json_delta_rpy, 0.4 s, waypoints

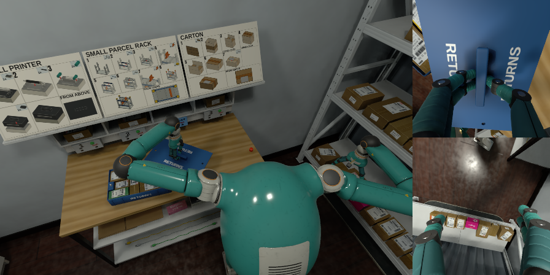R 199 -519 71, 0 0 -100, 87 50 0, 126, tips 0 -75 146, 12 74 147, -12 74 147. L 391 367 130, -2 1 -100, 85 -53 -2, 12, tips 0 15 145, 12 -14 146, -12 -14 146. Base. Camera -365 265 1084, 67 -5 -74, -11 -99 -3

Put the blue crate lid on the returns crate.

{"right": {"position": {"x": -0.1, "y": -0.1, "z": 0.0}, "index": {"index_x": 0.0, "index_y": -0.1, "index_z": 0.0}, "middle": {"middle_x": 0.0, "middle_y": -0.1, "middle_z": 0.0}}, "left": {"position": {"x": -52.0, "y": 147.6, "z": 0.2}, "rotation": {"roll": 0.2, "pitch": 0.1, "yaw": 27.9}, "grip": 0.00, "thumb": {"thumb_x": 0.0, "thumb_y": -25.9, "thumb_z": -13.1}, "index": {"index_x": 0.0, "index_y": 19.9, "index_z": -8.9}, "middle": {"middle_x": 0.0, "middle_y": 21.0, "middle_z": -10.0}}}
